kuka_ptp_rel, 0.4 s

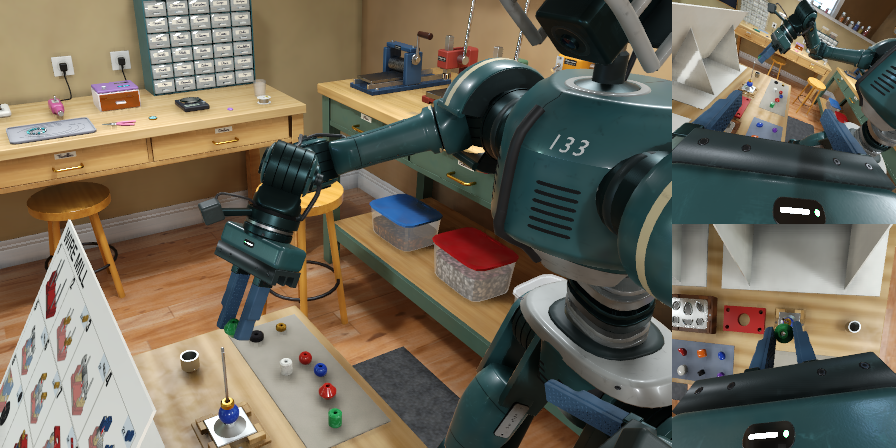R joints 69 23 -63 103 -126 89 41, 516 -21 166, 43 23 -87, 48 -88 0, 25. L joints -7 42 38 112 127 -93 134, 337 314 246, 24 -96 -17, -95 -27 17, 110. Torso joints 430. Base. Camera 597 636 630, -28 -85 -44, -95 31 0

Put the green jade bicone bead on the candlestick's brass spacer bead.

R: PTP_REL {A1 0.44, A2 -2.08, A3 -0.58, A4 -4.69, A5 -0.57, A6 -1.83, A7 -1.95}
R: GRIP(15.3)
L: PTP_REL {A1 -0.03, A2 -0.01, A3 0.05, A4 0.10, A5 0.01, A6 0.02, A7 0.05}
